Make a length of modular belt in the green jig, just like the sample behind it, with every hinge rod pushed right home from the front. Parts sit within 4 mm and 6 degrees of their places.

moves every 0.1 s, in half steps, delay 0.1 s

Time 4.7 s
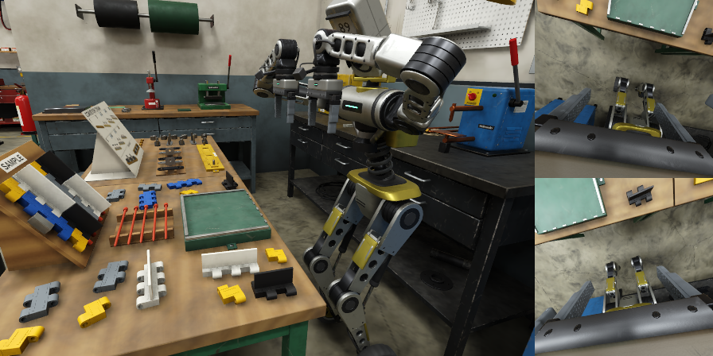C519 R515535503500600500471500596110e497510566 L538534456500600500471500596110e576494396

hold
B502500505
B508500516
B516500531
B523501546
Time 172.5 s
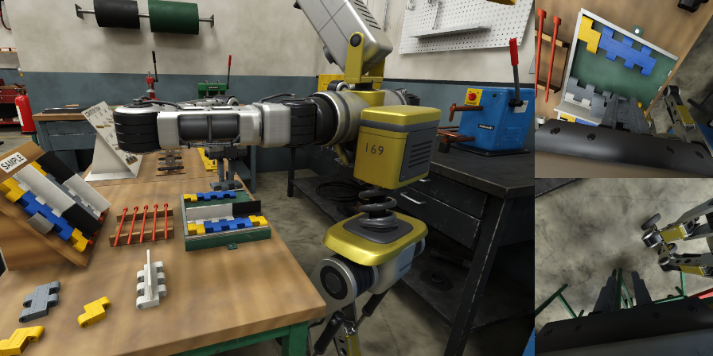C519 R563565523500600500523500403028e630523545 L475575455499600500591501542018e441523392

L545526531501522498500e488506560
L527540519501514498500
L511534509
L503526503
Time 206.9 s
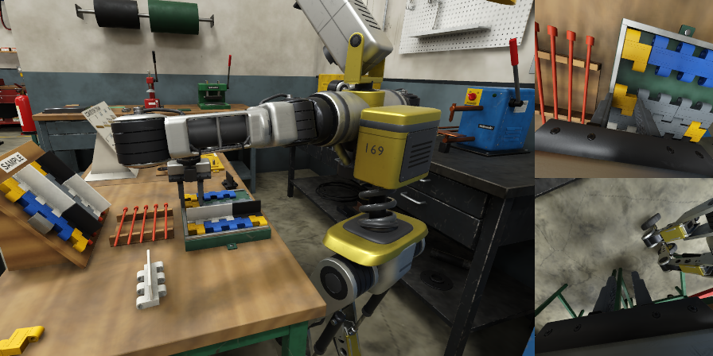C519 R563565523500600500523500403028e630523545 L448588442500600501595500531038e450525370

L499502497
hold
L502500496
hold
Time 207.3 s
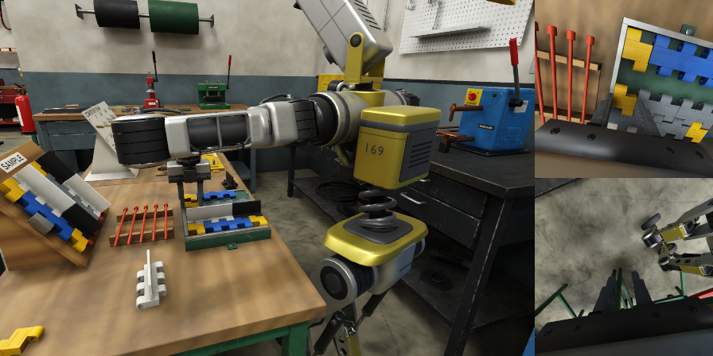C519 R563565523500600500523500403028e630523545 L448589442500600501595500531038e450525370

hold
hold
L500500500498500499514
L500500500500500500508
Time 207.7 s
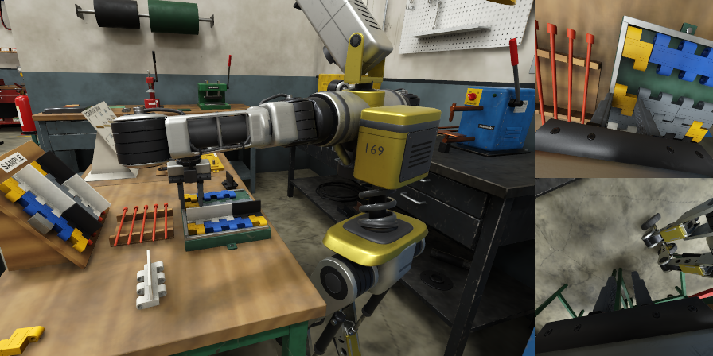C519 R563565523500600500523500403028e630523545 L448589442500600501595500531042e450524370

hold
hold
hold
hold
L502488501
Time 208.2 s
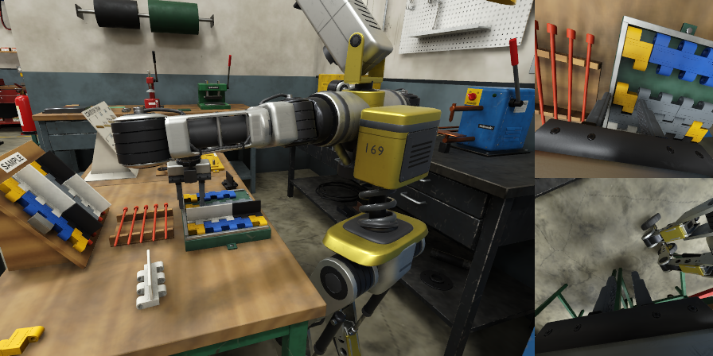C519 R563565523500600500523500403028e630523545 L448589442500600501595500531046e450524370

L500474500
L497458497500498500500
L497448488498496499500
L490452465498486499500
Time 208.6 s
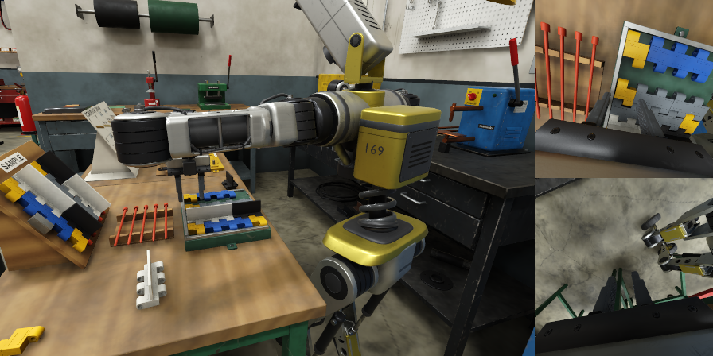C519 R563565523500600500523500403028e630523545 L448582441500600501595500532046e450524369

L481466441500474500500
L478482428500468500500
L476494428500468500500e550494443
L477498426500468500500
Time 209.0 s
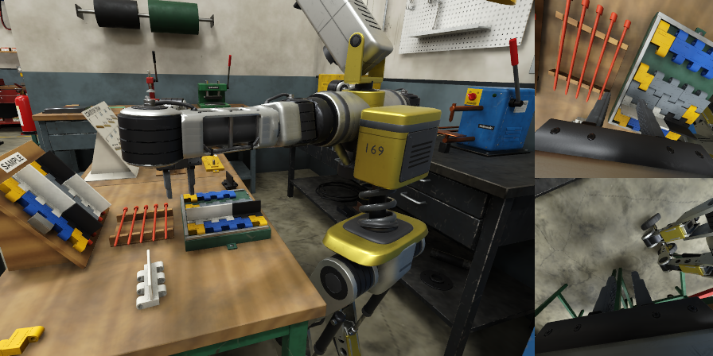C519 R563565522500600500523500403028e630523545 L444575428500600501587500550046e458520359

L476498423498466499483
L474500422498466499500e550496457
L472504421500468500500
L470506421500468500500
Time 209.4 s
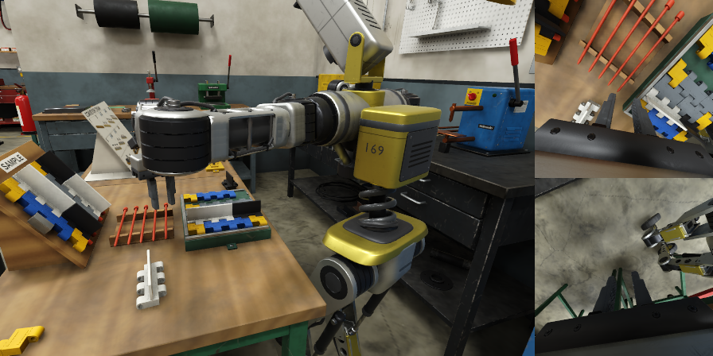C519 R563565523500600500523500403028e631523545 L437575409500600501569499572029e473519346

L473508420498468499500
L472510421500468500500
L471512419499466502500
L469514418497466501500e531502485
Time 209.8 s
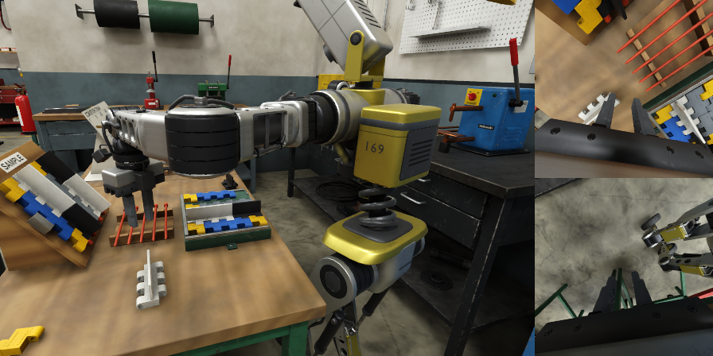C519 R563565523500600500523500403028e631523545 L431577393500600501551499586029e480518341

L468514420498468499500
L466512421500468500500
L466508421500468500500
L468508420499468502500
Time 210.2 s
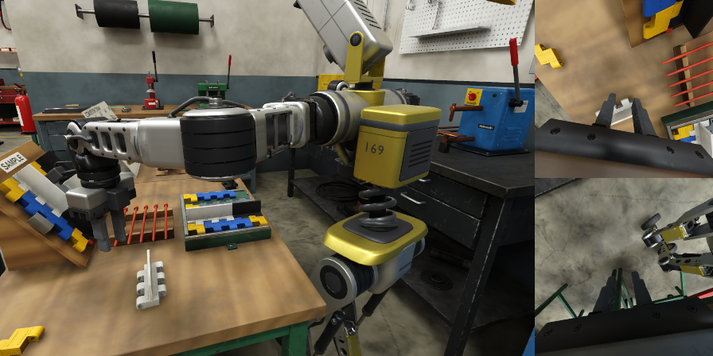C519 R563565523500600500523500403028e630523545 L424580375500600501528499596029e486518339

L469510418499466502500e505506498
L469508418500466500500
L467504422500468500500
L467508422497468501500
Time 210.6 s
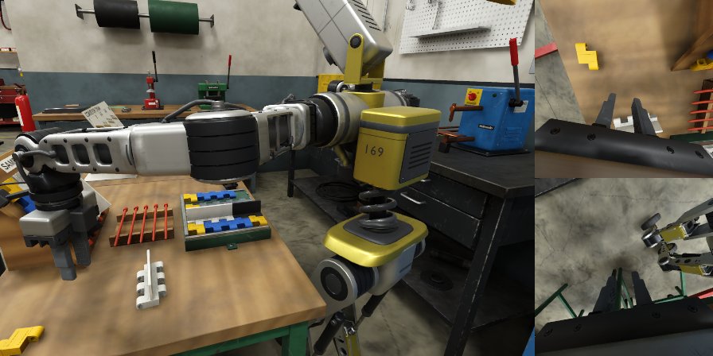C519 R563565523500600500523500403028e630524545 L417582357500600501502499600029e487518339

L471518423497470501500
L478532442500478500500
L485542465500486500500
L493538486
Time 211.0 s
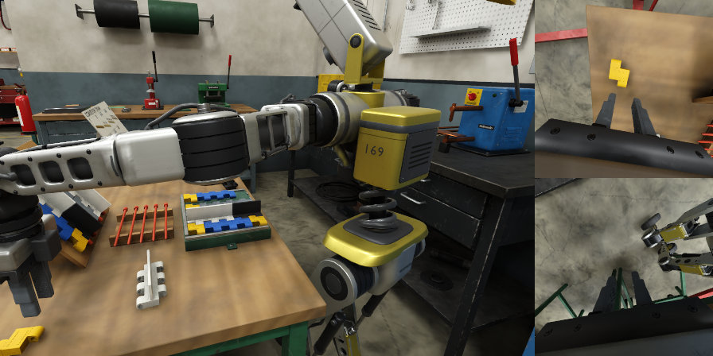C519 R563565523500600500523500403028e630524545 L411587343500600501483499598029e483519340

L498528499
L499520502
L498518499
L500514500
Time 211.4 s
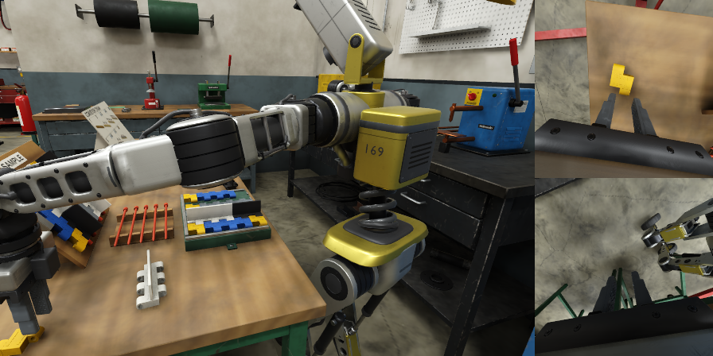C519 R563565523500600500523500403028e630524545 L411593342500600500481500598029e481521341

L499510502
L499508502
L500506500
hold
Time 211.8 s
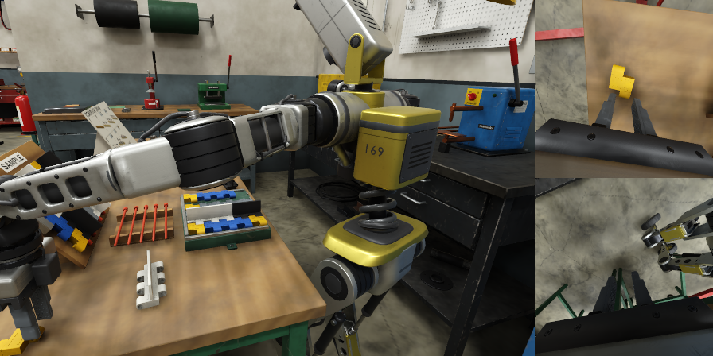C519 R563565523500600500523500403028e630524545 L411595342500600500481500598029e480522341

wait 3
L500502500
L499506497
L498508499
L498510499
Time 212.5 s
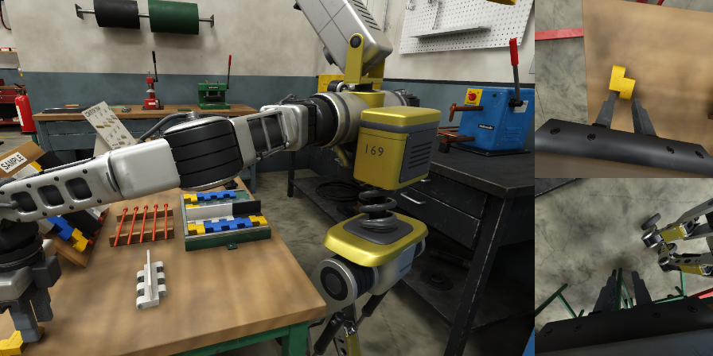C519 R563565523500600500523500403028e630524545 L411596341500600500481500598029e480522341

L498510499
L498508499
L500506500
L500504500
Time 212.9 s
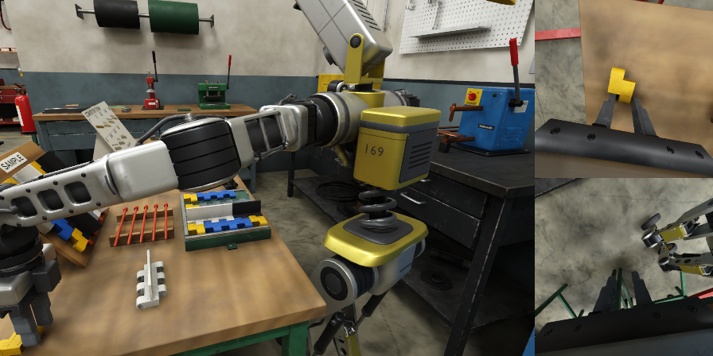C519 R563565523500600500523500403028e630524545 L410598341500600500481500598029e479522342

hold
hold
L501500498500500500471
hold
hold
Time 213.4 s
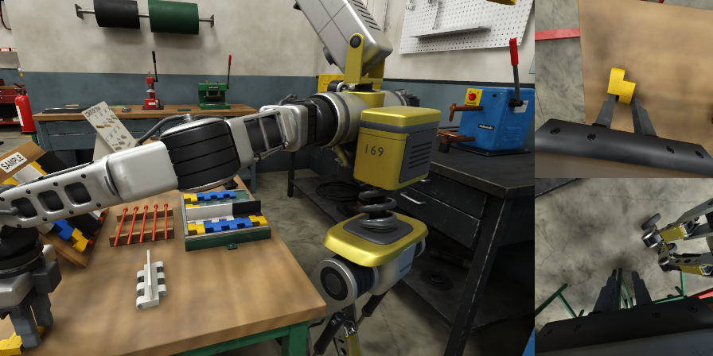C519 R563565523500600500523500403028e630524545 L410598341500600500482500598019e479523342

hold
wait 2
L500488500
L501472498
L503456499e514496493
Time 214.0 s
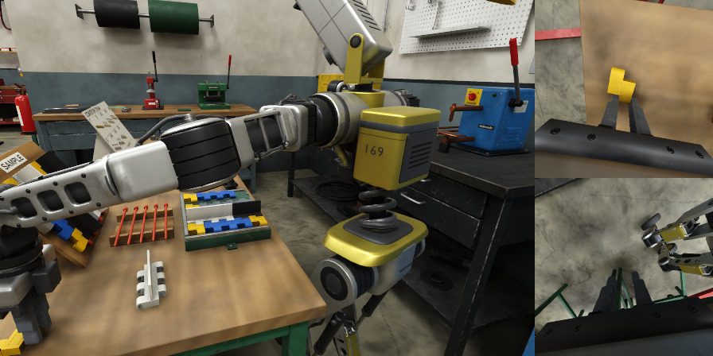C519 R563565523500600500523500403028e630524545 L410598341500600500481500598018e479522342

L502444501
L502428505500502500500
L507418514500504500500
L515432540500510500500
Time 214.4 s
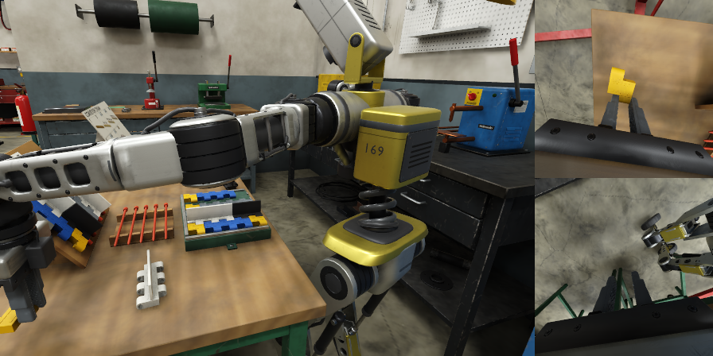C519 R563565523500600500523500403028e630523545 L411585342500600500482500598018e482520340

L522458567500518500500
L529482581500522500500
L534496586501524498500
L533500587501524498500e503502499
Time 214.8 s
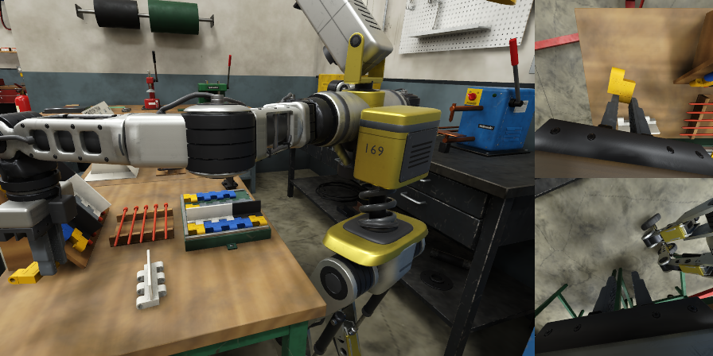C519 R563565523500600500523500403028e630523545 L415574354499600500494500600018e486517339

L531500591501524498500
L529500592501524498500
L529500590500524500500
L532502589502524501500e478506510
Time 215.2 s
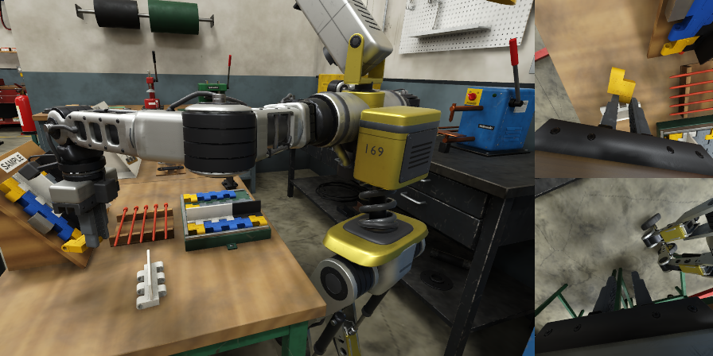C519 R563565523500600500523500403028e630524545 L422574374500600500512500599018e485516339

L532502589503524499500
L534500586501524498500
L536498585500522500500
L536498586502522501500
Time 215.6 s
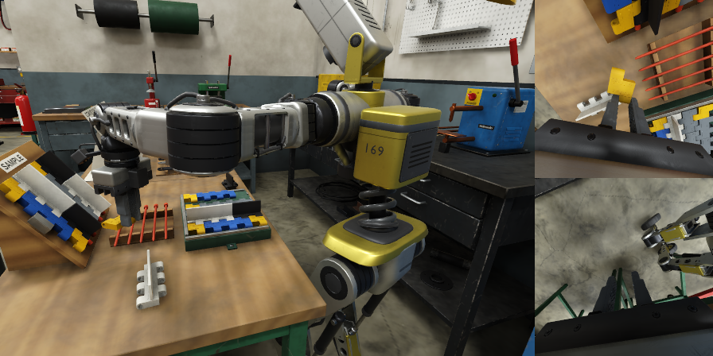C519 R563565523500600500523500403028e630523545 L431574396500600500533500595018e478517343

L532498589503524499500
L533500587501524498500
L535500582500524500500
L546500578500526500500
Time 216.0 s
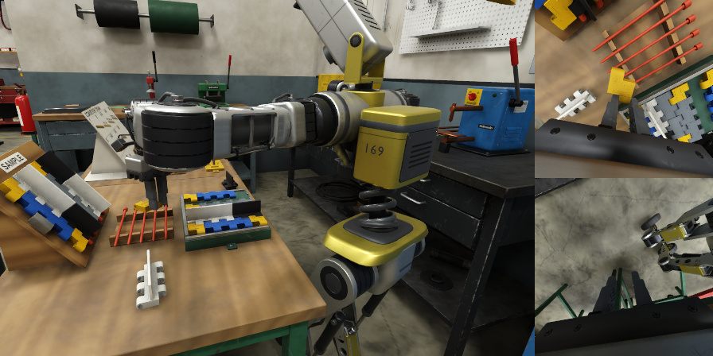C519 R563565523500600500523500403028e630523545 L438574415500600500549500587018e466518351

L554502575500528500500
L557502572500528500500
L561500569501528498500
L562498567501528498500
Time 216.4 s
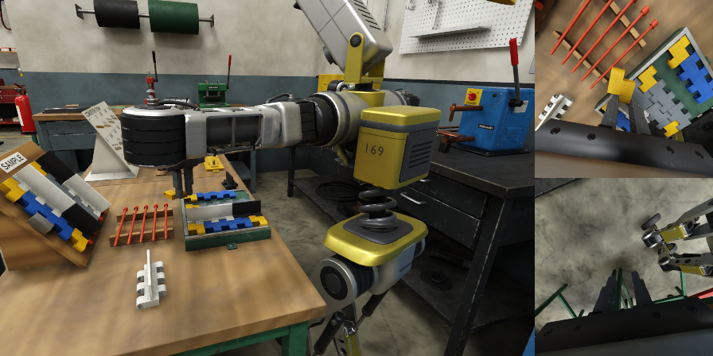C519 R563565523500600500523500403028e630523545 L449574430499600500564501576018e458520359

L562498567501528498500
Re499500502 L561500574500530500500e450510587
L564502577500530500500
L561502578502528501500
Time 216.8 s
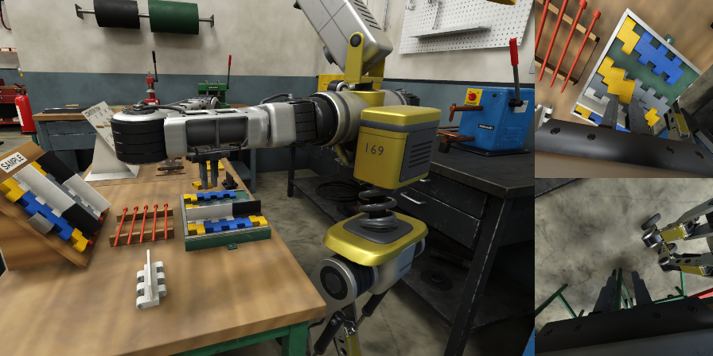C519 R563565522500600500523500403028e630524545 L463574445500600500580500560018e447524375

L561504574501528498500e470510609
L562502567501528498500
L561502560500526500500
L546518543500520500500
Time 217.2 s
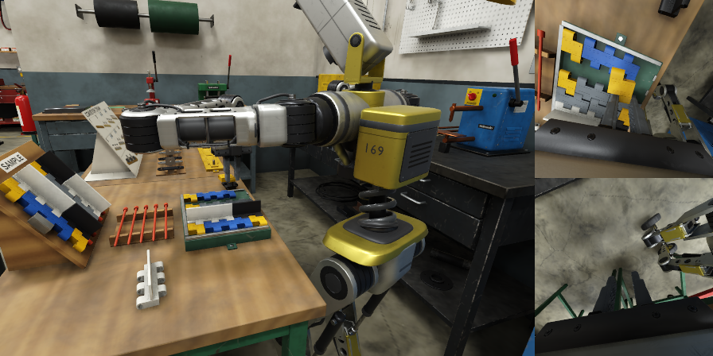C519 R563565523500600500523500403028e630524545 L477575462500600500591500541018e440526400

L529536524501514498500
L513536510
L505528504
L502524501
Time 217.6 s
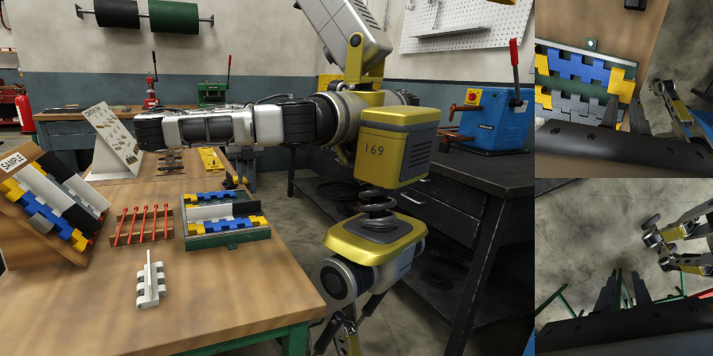C519 R563565523500600500523500403028e630524545 L484581468501600500595499531018e440530412

L501520498
L501516498
L503510499
L500506500
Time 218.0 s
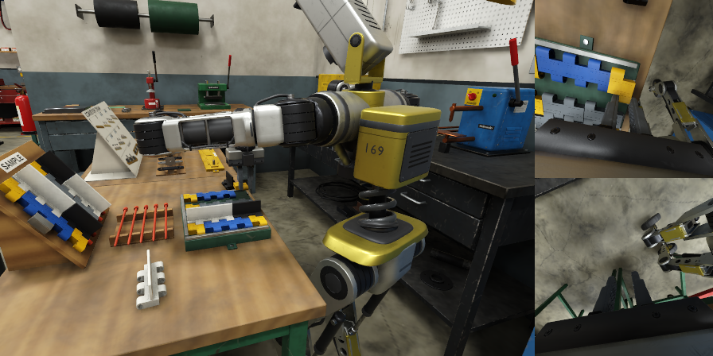C519 R563565523500600500523500403028e630524545 L484586468501600500595499531018e440532411

L500504500
hold
hold
hold
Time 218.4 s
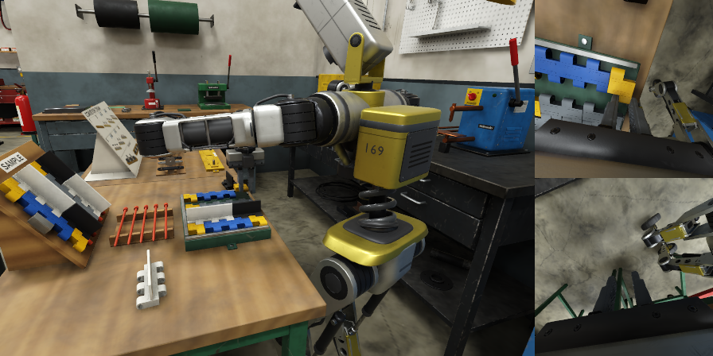C519 R563565523500600500523500403028e630524545 L485586468501600500595499531018e440532411

hold
L498502499
L497504501
L497506501
L500504500
L501504498
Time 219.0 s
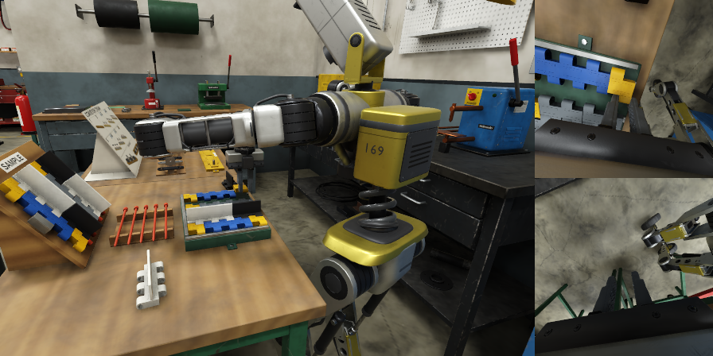C519 R563565523500600500523500403028e630524545 L484587468501600500595499531018e440532411

hold
L500502500
L501504503
L501506503
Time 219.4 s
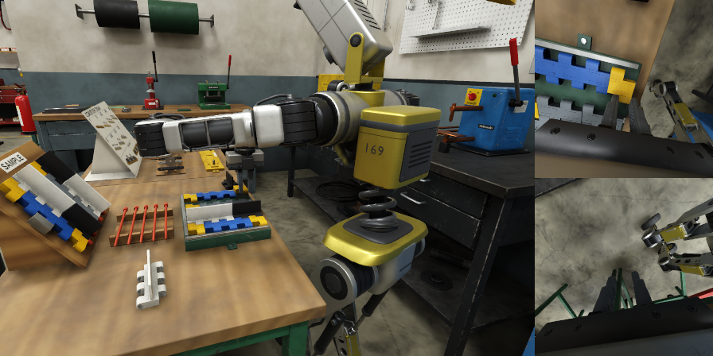C519 R563565523500600500523500403028e630524545 L484588468501600500595499531018e440533411

L500506500
L498506499
hold
L500504500
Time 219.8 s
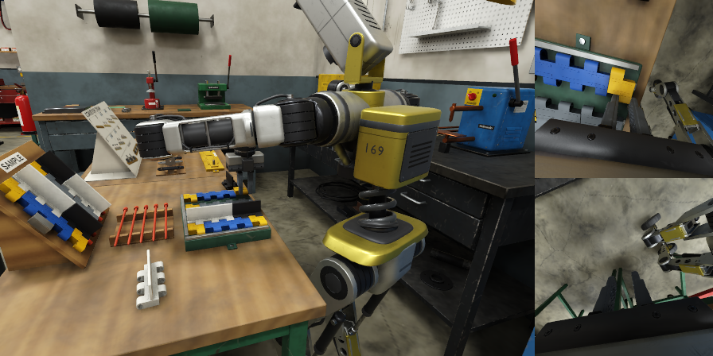C519 R563565523500600500523500403028e630524545 L484589468501600500595500531018e440533411

L501506498
L502506501
L500504500
L500502500
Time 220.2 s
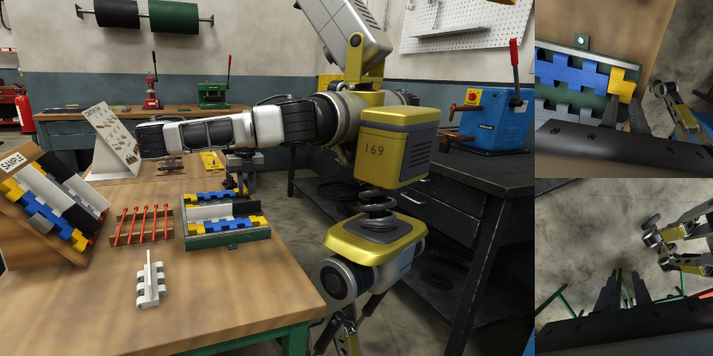C519 R563565523500600500523500403028e630524545 L484590469501600500595499531018e440534411

hold
hold
L500500500500500500515
L500500500500500500508
hold
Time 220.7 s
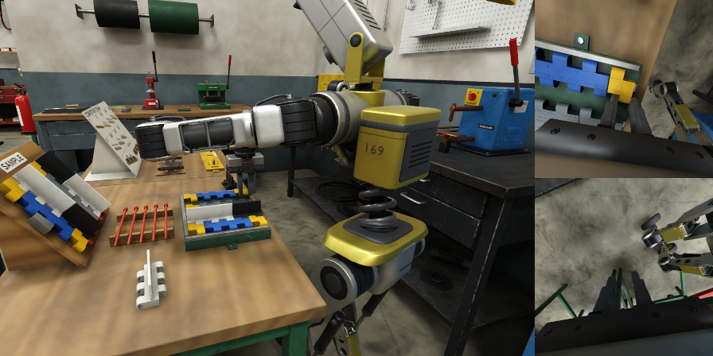C519 R563565523500600500523500403028e630524545 L484590468501600500595499531034e440534411

hold
hold
hold
L500490500
L497476501
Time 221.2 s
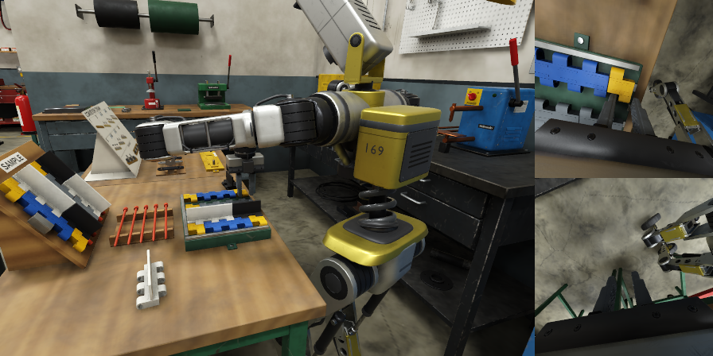C519 R563565523500600500523500403028e630524545 L484590468501600500595499531026e440534411

L496464509
L491458520e499476517
L482468545500496500500
L472484566500494500500
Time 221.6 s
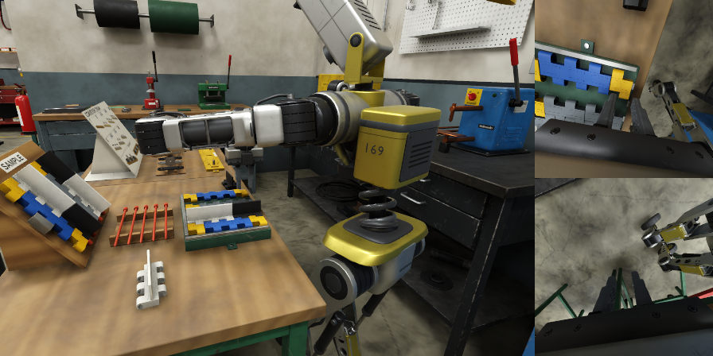C519 R563565523500600500523500403028e630524545 L483583471501600500595499531026e440531413

L469496578500494500500
L470500581502494501500
L470500581501494503500
L468498580501494503500
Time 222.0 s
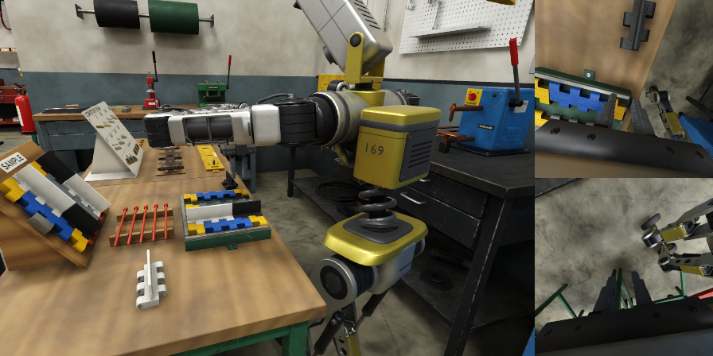C519 R563565523500600500523500403028e630524545 L477581487501600500593499536026e442530424

L468498580502494501500e516492556
Re504494500 L468500576502494501500
L472500566500496500500
L478502554502496501500
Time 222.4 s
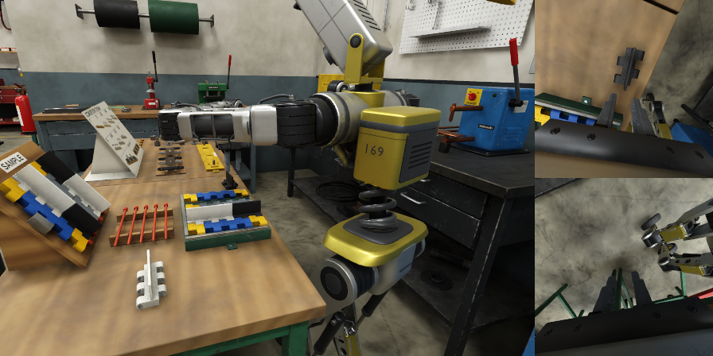C519 R563565523500600500523500403028e630523545 L469581506500600500592500540026e447528439

L484508535502498501500
L491512516
L498516505
L499518502
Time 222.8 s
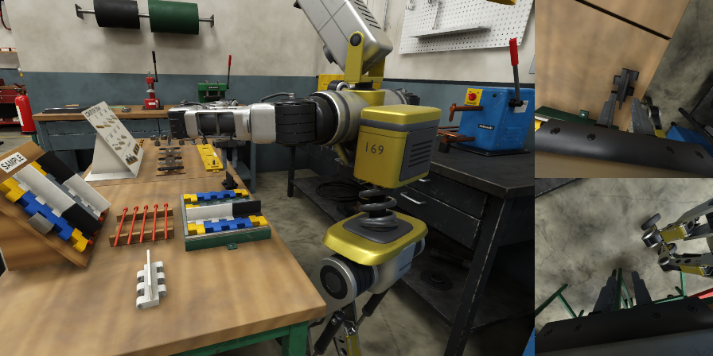C519 R563565523500600500523500403028e630523545 L467582512500600500591500541026e448529443

L500514500
L500510500
L500508500
L498506499
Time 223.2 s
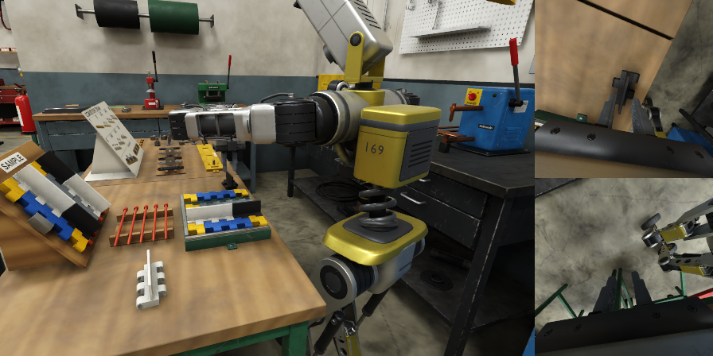C519 R563565523500600500523500403028e630523545 L466585513500600500591500541026e449531443

hold
hold
hold
L500502500
L499504502
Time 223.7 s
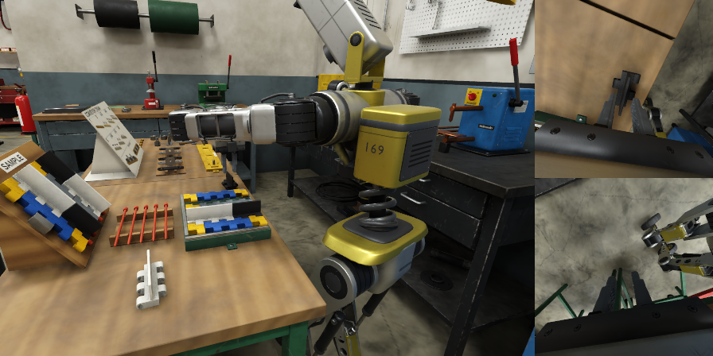C519 R563565523500600500523500403028e630523545 L466586513500600500591500541026e449531442

L499508502
L502510501
L500512500
L500512500
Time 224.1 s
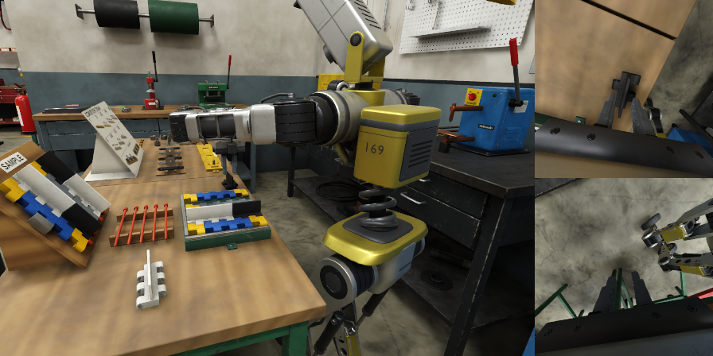C519 R563565523500600500523500403028e630523545 L466588513500600500591500541026e449532443

L500512500
L500510500
L499510502
L501510503
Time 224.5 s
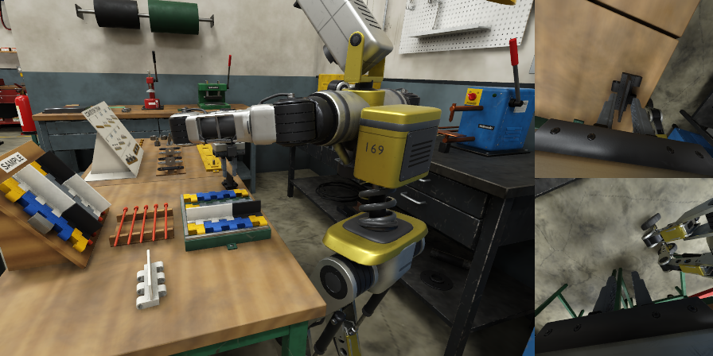C519 R563565523500600500523500403028e630523545 L466590513500600500591500541026e449533443

L501510503
L499510502
L500512500
L500512500
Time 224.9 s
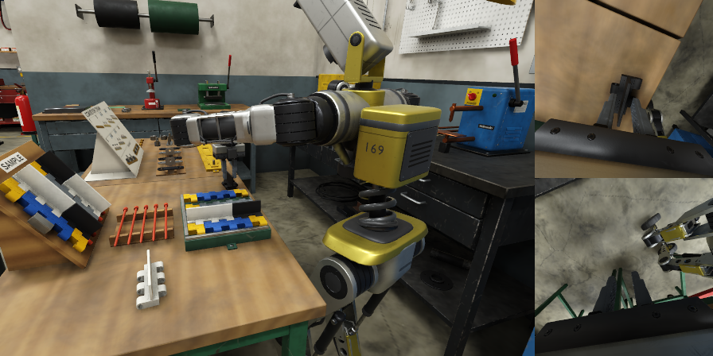C519 R563565523500600500523500403028e630523545 L466593513500600500591500541026e449534443

L498510499500498500500
L498510499
L498508499
L500504500
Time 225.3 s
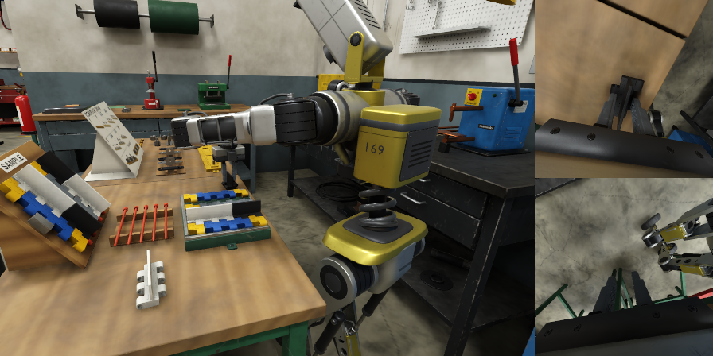C519 R563565523500600500523500403028e630523545 L466595513500600500591500542026e450535443

hold
hold
L500502500500500500474
hold
L500500500
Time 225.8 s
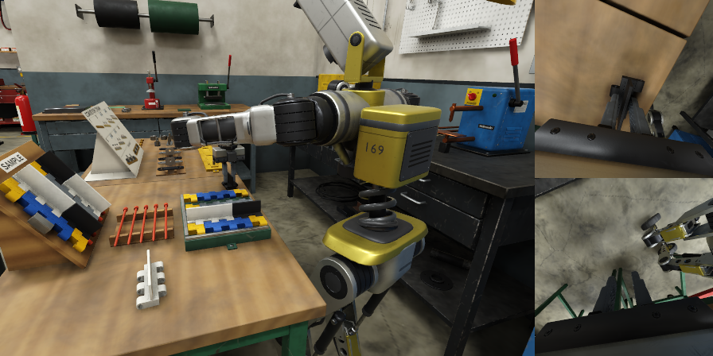C519 R563565523500600500523500403028e630523545 L466596513500600500591500542004e450536443

hold
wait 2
L500488500
L500474500
L500458500
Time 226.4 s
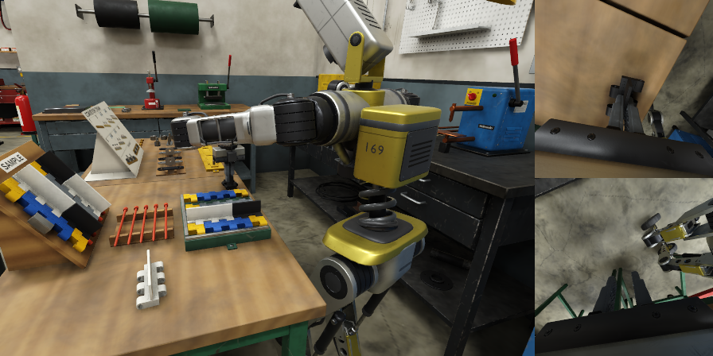C519 R563565523500600500523500403028e630523545 L466594513500600500591500542004e449534443

L501446498
L499438487500490500500
L495438472501480498500
L490460458501474498500e480480462
